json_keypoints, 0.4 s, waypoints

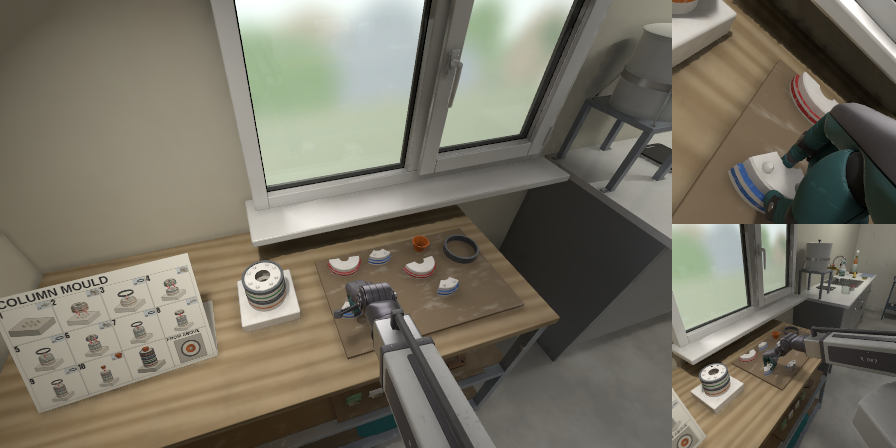R 549 375 50, 1 -1 -100, 80 61 0, 2, tips 15 38 121, 16 78 123, 7 33 80, -8 30 72, -17 30 63. Base. Camera 30 206 883, 68 30 -68, 40 -92 0
{"arm": {"points": [548.0, 375.9, 169.7, 540.0, 368.1, 49.7, 557.7, 381.5, 49.7], "thumb": [15.5, 38.3, 120.7], "index": [15.9, 78.0, 123.3], "middle": [6.9, 33.2, 79.9], "ring": [-8.1, 30.0, 72.1], "little": [-16.9, 30.4, 63.5]}, "base": [0.0, 0.0, 0.000]}

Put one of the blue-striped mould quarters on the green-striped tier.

{"arm": {"points": [548.3, 375.4, 197.3, 541.1, 368.1, 77.3, 557.1, 380.2, 77.3], "thumb": [16.5, 47.6, 117.4], "index": [16.5, 69.8, 123.0], "middle": [6.7, 31.8, 73.4], "ring": [-8.0, 28.4, 66.0], "little": [-15.7, 30.1, 58.7]}, "base": [0.0, 0.1, 0.000]}
